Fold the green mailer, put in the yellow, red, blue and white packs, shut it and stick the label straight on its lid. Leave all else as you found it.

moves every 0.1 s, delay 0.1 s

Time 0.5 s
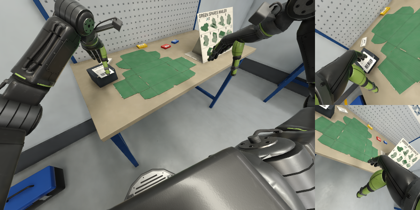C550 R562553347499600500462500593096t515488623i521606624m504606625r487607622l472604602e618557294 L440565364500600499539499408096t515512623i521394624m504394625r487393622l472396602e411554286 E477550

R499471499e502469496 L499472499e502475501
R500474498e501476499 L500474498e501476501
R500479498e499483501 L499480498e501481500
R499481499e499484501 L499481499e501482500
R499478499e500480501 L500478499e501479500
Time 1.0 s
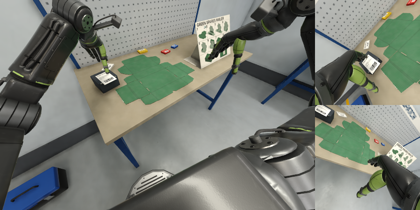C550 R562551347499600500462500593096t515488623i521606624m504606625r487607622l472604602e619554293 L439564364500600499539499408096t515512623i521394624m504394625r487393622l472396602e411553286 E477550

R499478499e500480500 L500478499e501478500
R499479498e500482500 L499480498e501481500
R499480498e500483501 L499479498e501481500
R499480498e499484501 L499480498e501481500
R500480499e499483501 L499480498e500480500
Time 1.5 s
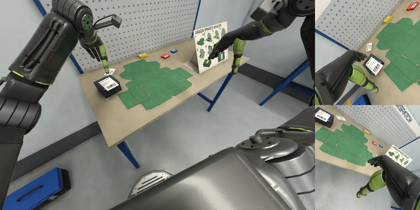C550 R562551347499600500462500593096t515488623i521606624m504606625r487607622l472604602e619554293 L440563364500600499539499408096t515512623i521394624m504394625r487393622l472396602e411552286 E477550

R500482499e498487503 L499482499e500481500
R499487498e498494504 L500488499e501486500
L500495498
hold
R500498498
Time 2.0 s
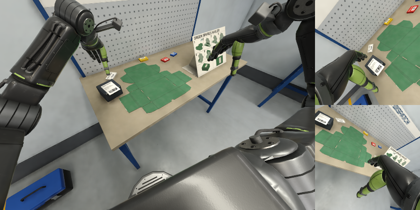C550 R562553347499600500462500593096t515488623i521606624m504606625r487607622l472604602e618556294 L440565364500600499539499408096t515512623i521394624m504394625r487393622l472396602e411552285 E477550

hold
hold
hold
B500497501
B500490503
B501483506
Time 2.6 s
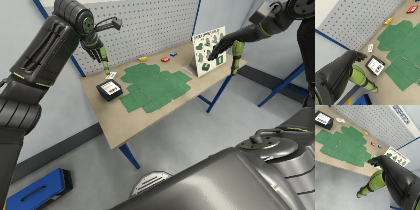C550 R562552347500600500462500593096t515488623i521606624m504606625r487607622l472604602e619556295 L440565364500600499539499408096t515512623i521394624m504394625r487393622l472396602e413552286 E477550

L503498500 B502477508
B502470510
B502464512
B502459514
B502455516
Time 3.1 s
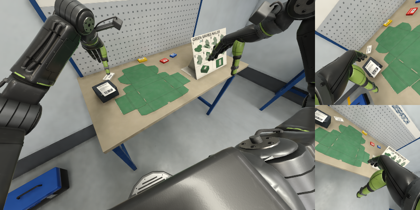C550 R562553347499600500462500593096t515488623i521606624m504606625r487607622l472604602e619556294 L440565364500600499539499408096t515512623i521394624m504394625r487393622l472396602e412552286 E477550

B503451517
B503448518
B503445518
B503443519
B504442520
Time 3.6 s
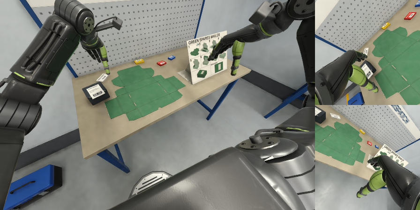C550 R562553347499600500462500593096t515488623i521606624m504606625r487607622l472604602e621556296 L440565364500600499539499408096t515512623i521394624m504394625r487393622l472396602e414552286 E477550

B504442520
B504443519
B503444519
B503447518
B503450517
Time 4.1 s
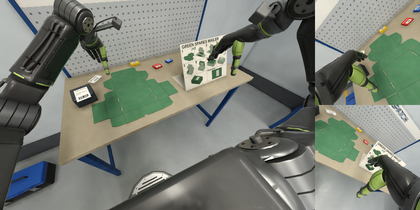C550 R562553347499600500462500593096t515488623i521606624m504606625r487607622l472604602e618555294 L439565364500600499539499408096t515512623i521394624m504394625r487393622l472396602e411552285 E477550

B503454516
B502459514
B502464512
B501469511
B501476509
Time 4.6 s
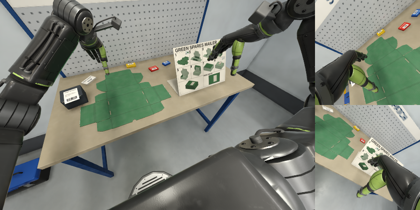C550 R561553346499600500462500593096t515488623i521606624m504606625r487607622l472604602e619555294 L439565364500600499539499408096t515512623i521394624m504394625r487393622l472396602e411552285 E477550

B501482506
B501489503
hold
hold
hold
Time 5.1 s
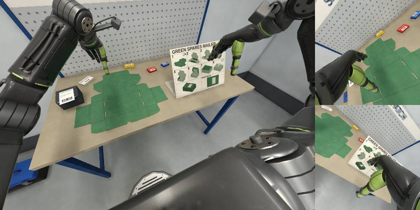C550 R561553346499600500462500593096t515488623i521606624m504606625r487607622l472604602e617555293 L439565364500600499539499408096t515512623i521394624m504394625r487393622l472396602e410552285 E477550

hold
hold
hold
hold
hold
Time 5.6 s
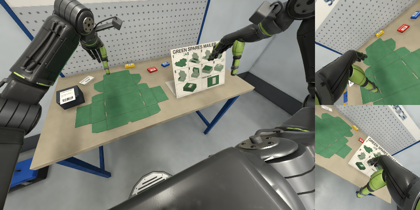C550 R562553347499600500462500593096t515488623i521606624m504606625r487607622l472604602e618556294 L440565364500600499539499408096t515512623i521394624m504394625r487393622l472396602e411552285 E477550

hold
L499499498 E508498
E531493
R500499499 E560487
E579483
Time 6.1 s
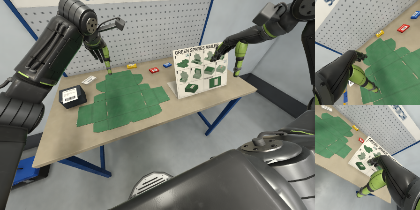C549 R570553342499600500469500595096t515488623i521606624m504606625r487607622l472604602e622556285 L449565368500600499532499405096t515512623i521394624m504394625r487393622l472396602e415552291 E481549

E579483
E556488
hold
hold
hold
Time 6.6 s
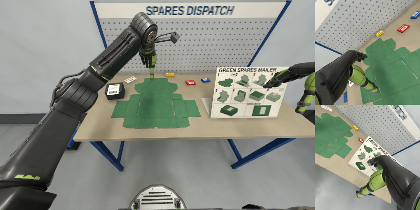C545 R601554313499600500500500600096t515488623i521606624m504606625r487607622l472604602e633557243 L495566376500600499501499400096t515512623i521394624m504394625r487393622l472396602e438554314 E500545

hold
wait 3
R498499500
R497500503502500500500
R494502509504500500500e499504505
R490504515506500499500e499505507
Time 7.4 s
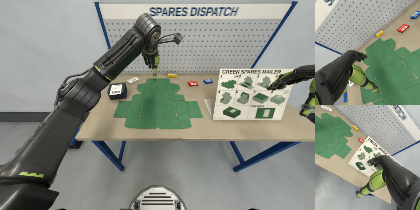C545 R601554313499600501501499600096t515488623i521606624m504606625r487607622l472604602e633557242 L496566376500600499500499400096t515512623i521394624m504394625r487393622l472396602e439554314 E500545

R486505519509500499500e498506508
R481505523511499499500e498507510
R476504525512498500500e498509512
R471503526514496500500e497508513
R466502525515494499500e497508514
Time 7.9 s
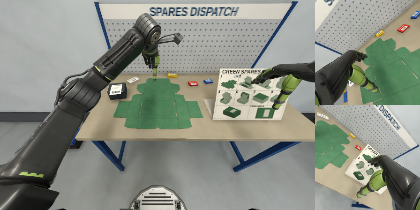C545 R593558326501598517499483598096t515488623i521606624m504606625r487607622l472604602e632560247 L496566376499600499500499400096t515512623i521394624m504394625r487393622l472396602e439554314 E500545

R462500522515493499500e498505513
R459498518515491500500e497503513
R458496514514490500500e498502512
R459497509513489500500e497500511
R462497504511489501500e497500509
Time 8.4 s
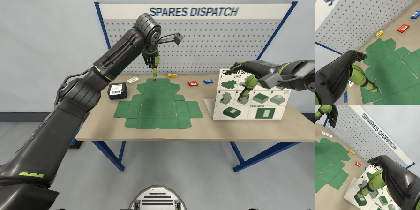C545 R573558338498590543485457589096t515488623i521606624m504606625r487607622l472604602e630563255 L496566376499600499500499400096t515512623i521394624m504394625r487393622l472396602e439554314 E500545

R467497501509491501500e498500508
R475497500507493500500e498499507
R484497499504495500500e499499504
R492498498e500499501
Re500500500
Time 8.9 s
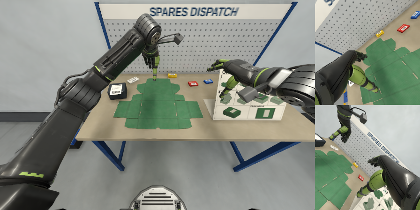C545 R558557341490583555472445579096t515488623i521606624m504606625r487607622l472604602e629562259 L496567376499600499500499400096t515512623i521394624m504394625r487393622l472396602e439554314 E500545

R499499499501500500500
R499498499
hold
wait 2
R498498498
hold
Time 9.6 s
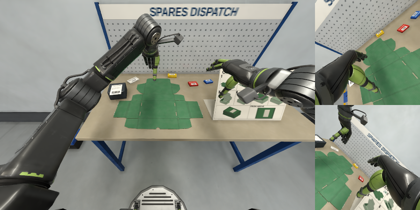C545 R557557341490583556472444578096t515488623i521606624m504606625r487607622l472604602e629562259 L496567376500600499500499400096t515512623i521394624m504394625r487393622l472396602e439554314 E500545

R498498498
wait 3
L499500499500501500500
L499503500500504499500
L498507501500509498500e498513500
L497510502500514498500e496522498
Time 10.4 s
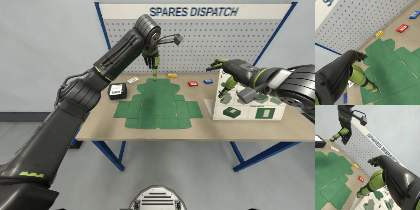C545 R557556340490583556472444578096t515488623i521606624m504606625r487607622l472604602e629562259 L496567376500600499498499400096t515512623i521394624m504394625r487393622l472396602e438554314 E500545

L495514504502517497500e495527498
L492517507504519497500e492530496
L487519509506520496500e490535493
L481520510509520496500e489539490
L475521512512519498500e489540487
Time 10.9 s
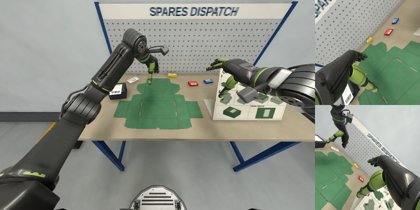C545 R557556340490583556472444578096t515488623i521606624m504606625r487607622l472604602e629562259 L493576380505600503466505406096t515512623i521394624m504394625r487393622l472396602e434569312 E500545

L468522513514516499500e489540484
L462523513516513500500e488539481
L457523513517510503500e488536480
L456521511517507505500e489532480
L456520508515504506500e490528480
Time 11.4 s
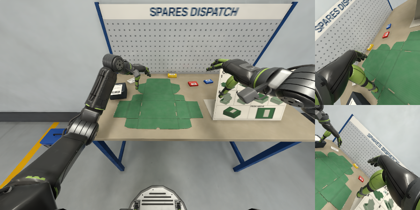C545 R557556340490583556472444578096t515488623i521606624m504606625r487607622l472604602e629562259 L476588388510596527441528424096t515512623i521394624m504394625r487393622l472396602e428591303 E500545

L459517505513502506500e492522481
L465514503511501506500e494517484
L474510501507500505500e496512489
L485505500504500503500
L494501500
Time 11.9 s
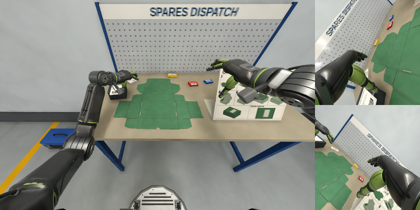C545 R557556340490583556472444578096t515488623i521606624m504606625r487607622l472604602e629562259 L455597392502588548434537434096t515512623i521394624m504394625r487393622l472396602e423603293 E500545

hold
hold
hold
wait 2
L499497498
hold
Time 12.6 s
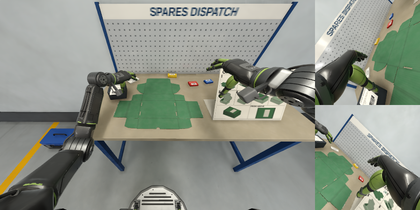C545 R557556340490583556472444578096t515488623i521606624m504606625r487607622l472604602e629562259 L454598393501587549434537435096t515512623i521394624m504394625r487393622l472396602e423603293 E500545

L499498498
hold
hold
R498514514499500499500t500504501i500496501m500495500r500495500l500497502 L497504502t500496501i500504501m500505500r500505500l500503502
R497528529498500498500t500511501i500488501m500488500r500488500l500491505 L496509506t500489501i500512501m500512500r500512500l500509505
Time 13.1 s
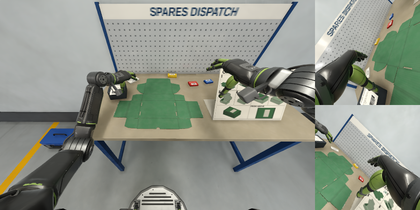C545 R557557341490582556472444578096t515488623i521606624m504606625r487607622l472604602e629562259 L454597392501587549434537435096t515512623i521394624m504394625r487393622l472396602e422603293 E500545

R496535536497501498500i500487501m500488500r500488500 L496512508i500513501m500512500r500512500
R497534535497501498500t500513500i500488500m500488500r500488500l501491504 L496511507t500487500i500512500m500512500r500512500l501509504
R497534534498501498500t500512500i500489500m500488500r500488500l501490503 L496510506501499500500t500488500i500511500m500512500r500512500l501510503
R497533533498501498500t500513500i500489500m500488500r500488500l501491502 L496509506t500487500i500511500m500512500r500512500l501509502
R497533533498501497500t500514500i500489500m500488500r500488500l500486501 L497510506t500486500i500511500m500512500r500512500l500514501
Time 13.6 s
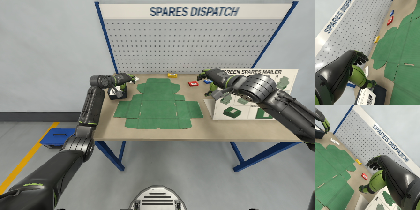C545 R556576360494586550471450582066t515506624i521587626m504587625r488588622l473590609e623573269 L452604396501587549434537435066t515494624i521413626m504413625r488412622l473410609e423603293 E500545

R497534534498501497500t500512500i500489500m500488500r500488500l500487500 L497509506t500488500i500511500m500512500r500512500l500513500
R497534535498501498500t500510500i500488500m500488500r500488500l500488500 L496510507t500490500i500512500m500512500r500512500l500512500
R497533535498501498500t500508500i500495500m500495500r500495500l500495500 L496510507t500492500i500505500m500505500r500505500l500505500
R497533535498500498500t500502500i500495500m500495500r500495500l500496500 L497511504t500498500i500505500m500505500r500505500l500504500
R497532534498500498500t500503500 L497511501t500497500
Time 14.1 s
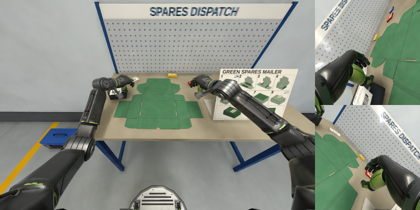C545 R555598382499589545470457585035t515522624i521572626m504572625r488572622l473574609e611584282 L450611401501587549434538435035t515478624i521428626m504428625r488428622l473426609e424603293 E500545

R498532534498501497500t500503499i500496499m500498499 L497512499t500497499i500504499m500502499
R498533535498501497500t501517496i500490498m500495499e475505522 L496512500t501483496i500510498m500505499
R497533535498501498500t500505499i500497499m500498499 L496513500t500495499i500503499m500502499
R498529532499501498500t501513497i500493499m500496499 L497512500t501487497i500507499m500504499
R499517519t499492502i500506501m500502501 L499507499t499508502i500494501m500498501
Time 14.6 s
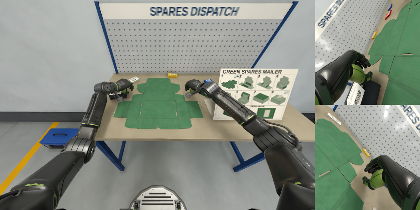C545 R554615399503591541469462587019t516532622i521564624m504567624r488570622l473572609e600586291 L449617401501587549434538435019t516468622i521436624m504433624r488430622l473428609e424604292 E500545

R500503506i500505501 Li500495501
hold
hold
hold
hold
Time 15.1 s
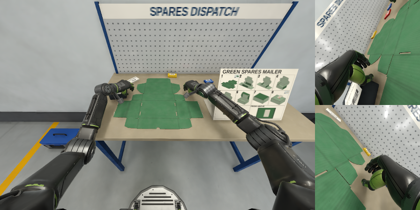C545 R554618402504591541469462587029t514525624i521569625m504569625r488570622l473572609e596587294 L449618401501587549434538435029t515475624i521431625m504431625r488430622l473428609e424605291 E500545

R500499500
R501499500 L500499500
hold
hold
hold
Re496503501
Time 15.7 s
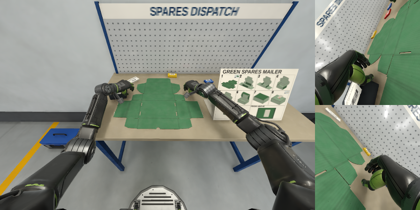C545 R555618402504591541469462587029t514525624i521569625m504569625r488570622l473572609e596587294 L449619401501587549434538435029t515475624i521431625m504431625r488430622l473428609e424605291 E500545

R499498499e490512499
Re485519498
Re483520498
R500498499e481519498
Re479518499
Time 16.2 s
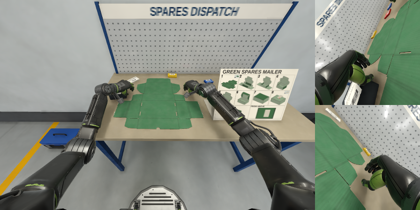C545 R554619402503591541469462587029t514525624i521569625m504569625r488570622l473572609e589596292 L449619401501587549434538435029t515475624i521431625m504431625r488430622l473428609e424605291 E500545

Re478517499
R500499499e476516499
Re475514500
R500498499e474512500
Re472511501
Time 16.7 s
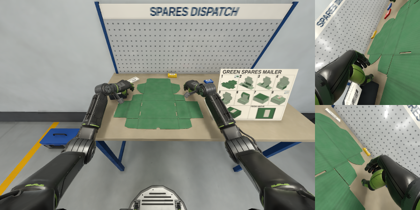C545 R555619402503591540469462587029t514525624i521569625m504569625r488570622l473572609e576605291 L449619401501587549434538435029t515475624i521431625m504431625r488430622l473428609e424605291 E500545

R500498499e475508501
Re486503501
R501498499
hold
R501499499500501500500
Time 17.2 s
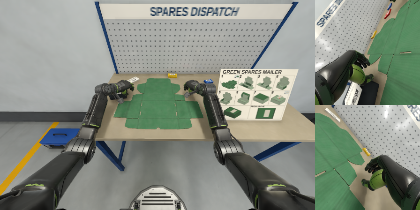C545 R555619402503591540468463587029t515525624i521569625m504569625r488570622l473572609e570607291 L449619401501587549434538435029t515475624i521431625m504431625r488430622l473428609e424605291 E500545

hold
R500504498 L501504499
R503515497 L502515500500501500500
R505522497500501500500 L503522501
R503519498 L502519500
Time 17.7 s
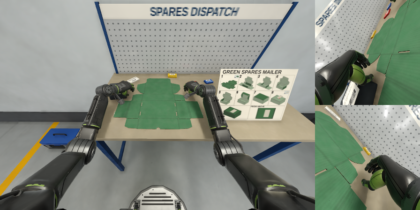C545 R556623402504591540469463588029t514525624i521569625m504569625r488570622l473572609e570609289 L449624402501587549434537435029t515475624i521431625m504431625r488430622l473428609e425606291 E500545

R501514499 L501514499
R500512498 L500512499
R500510498 L500510499
R500510499t501497501 L500509499t502503501
Rt502495502
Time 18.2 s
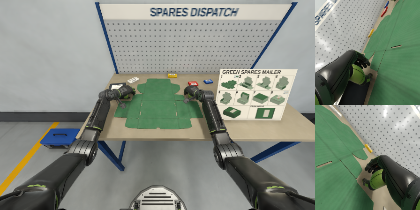C545 R556629402504591541470462587026t513529623i521569625m504569625r488570622l473572609e570610289 L450629403501587550434538436026t513472623i521431625m504431625r488430622l473428609e426607292 E500545

Rt503493502 Lt504507502
Rt503492502 Lt504508502
R500507498 L501505498t504509502
R500502493t504491502 L501502493t505509502
R499499485t504489502 L500499485t506510502
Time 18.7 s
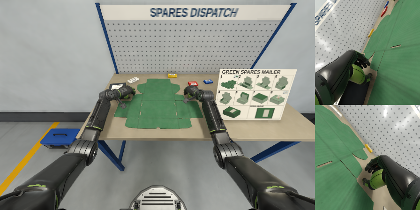C545 R556628402504591541470462588025t513529623i521569625m504569625r488570622l473572609e570610289 L450629403501587550434538435025t513471623i521431625m504431625r488430622l473428609e426607292 E500545

R497498478t504488502 L498499477t506511502
R496500473 L496500472
R497501473t502491501 L496501472t504510502e495515480
R497502474 L496503474
R497502476t500493501 L497503475t503507501
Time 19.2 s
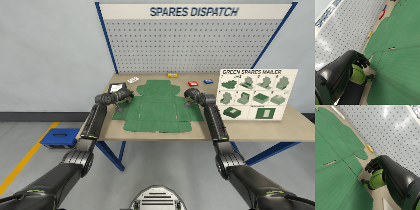C545 R555627391504591541470462588031t517523625i521569625m504569625r488570622l473572609e572616280 L449628392501587550434538436030t516476625i521431625m504431625r488430622l473428609e422613282 E500545

R497503476499499500500t500494501 L496504474
R497503475 L496504474
R497502474t500495500 L496503474t503507500
R497502474 L496503474
R497502480 L497503478t502507500
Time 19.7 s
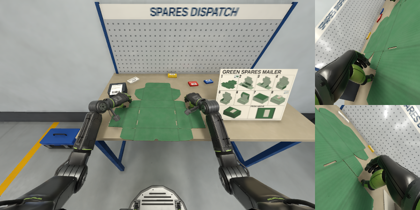C545 R553627379504591541469462587031t515523625i521569625m504569625r488570622l473572609e573622271 L447628379501587550434538436030t516476625i521431625m504431625r488430622l473428609e418619271 E500545

R499502489 L499503488
Rt501496501 Lt502506501
R500502499
Rt500497501
Lt502505501 B497501500
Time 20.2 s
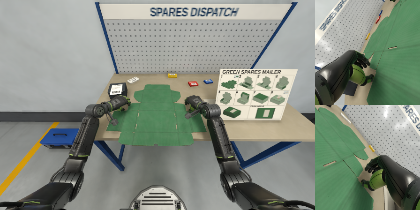C545 R552627374504591541469462587032t515523625i521569625m504569625r488570622l473572609e574624267 L446628374501587550434538435031t516477624i521431625m504431625r488430622l473428609e416620267 E500545

B486506500
Rt501497500 Lt502505501 B472513500
B462517500
Rt503492501 L495501492500499499500t503508502 B458518500
Rt503493501 Lt503508502 B463516500
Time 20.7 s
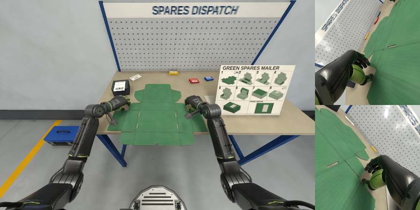C545 R552628373504591540469463588030t514525624i521569625m504569625r488570622l473572609e575624268 L446628372501587550434538435029t515475624i521431625m504431625r488430622l473428609e417620268 E500545

B476511499
hold
Rt501500500 Lt502504500
Rt500502500 Lt502503500
Lt502502500
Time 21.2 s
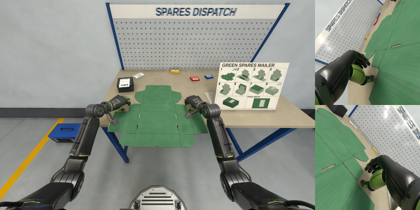C545 R553627375504591540469463587032t517522624i521569625m504569625r488570622l473572609e574623267 L446627374501587550434538435033t515479625i521431625m504431625r488430622l473428609e417621267 E500545

Rt499500501 Lt503501500
Lt503501500
Lt503501500
Rt500498500
Rt500498500
hold
R500495500 L500495500500500500500t503501500
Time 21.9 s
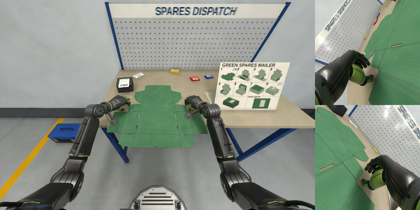C545 R552628374504591540469463588030t515525625i521569625m504569625r488570622l473572609e574624267 L446628374501587550434538435031t515477624i521431625m504431625r488430622l473428609e416621267 E500545

R500482502 L500482502
R496473498501498501500t500502500m500499500r500498500l500498500 L500472504499499498500t501509500i500491500m500491500r500491500l500491500
R482481482501491502500t501513497i500495499m500497499 L500480504495495494500t498514500i500484500m500484500r500486500l500484500
R469493468501486504500t500504499i500499500m500499500r500498500l500498500 L500491505491492491500r500486500l500486500
R464499462500484505500t501515496i500493499m500496499 L500496506489491489500r500491500
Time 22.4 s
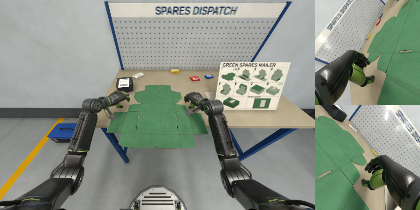C545 R549620371500591541465462585027t515526624i521568625m504568625r488568622l473571609e575622268 L446620375503589546438538431046t517484624i521423625m504423626r488423622l472420610e416618271 E500545

R463499463500483505500t500498500i500501500m500500501 L499496506489491489500i500497500l500498500
R463499464500482505500t499495501 L499497506489490489500
R464499464501483505500i500503501m500501500 L499497507489490489500
R463500463501483505500e499505484 L499497507489491489500
R463500464500483505500e498505487 L499496506490491489500
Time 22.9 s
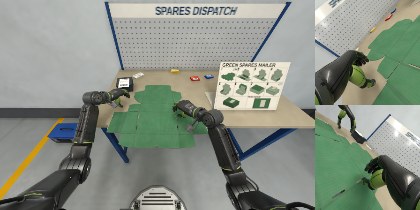C545 R526620350478590538442456569025t515528624i521567625m504567625r488567622l473570609e577626256 L446619379517595526462531413062t515492624i521415625m504415625r487414622l472412609e422615280 E500545

R463499464500483505500e499503489 L499497506489490489500
R464499464500483505500e499503491 L499498506489491490500
R464500464500483505500e498503492 L499497507489491490500
R465502466501484505500e497503493 L499497506489491489500
R470509471501486504500e497503491 L499497506490491489500
